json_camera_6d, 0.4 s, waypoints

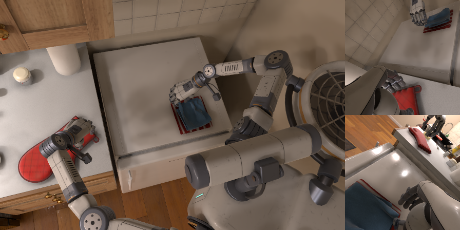R 39 -58 1316, -14 36 92, -92 30 -26, 28, tips 15 25 124, 21 68 125, 4 68 125, -13 69 122, -28 71 109. L -325 89 1107, -14 37 92, -44 81 -39, 48, tips 15 -16 124, 21 -78 125, 4 -79 126, -13 -79 121, -28 -81 109. Camera 1252, 14 -36 -92
{"right": {"position": [0.039, -0.058, 1.316], "rotation": [0.375, 0.880, -0.289, -0.916, 0.304, -0.262], "gripper": 0.028, "thumb": [0.015, 0.025, 0.124], "index": [0.021, 0.068, 0.125], "middle": [0.004, 0.068, 0.125], "ring": [-0.013, 0.069, 0.122], "little": [-0.028, 0.071, 0.109]}, "left": {"position": [-0.325, 0.089, 1.107], "rotation": [0.889, 0.455, -0.052, -0.438, 0.810, -0.391], "gripper": 0.048, "thumb": [0.015, -0.016, 0.124], "index": [0.021, -0.078, 0.125], "middle": [0.004, -0.079, 0.126], "ring": [-0.013, -0.079, 0.121], "little": [-0.028, -0.081, 0.109]}}

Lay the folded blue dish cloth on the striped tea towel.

{"right": {"position": [0.035, -0.047, 1.337], "rotation": [0.377, 0.880, -0.289, -0.915, 0.306, -0.263], "gripper": 0.028, "thumb": [0.015, 0.026, 0.124], "index": [0.020, 0.068, 0.125], "middle": [0.004, 0.068, 0.125], "ring": [-0.013, 0.069, 0.122], "little": [-0.027, 0.071, 0.109]}, "left": {"position": [-0.325, 0.088, 1.107], "rotation": [0.889, 0.455, -0.052, -0.438, 0.810, -0.391], "gripper": 0.048, "thumb": [0.015, -0.016, 0.124], "index": [0.021, -0.078, 0.125], "middle": [0.004, -0.079, 0.126], "ring": [-0.013, -0.079, 0.121], "little": [-0.027, -0.081, 0.109]}}
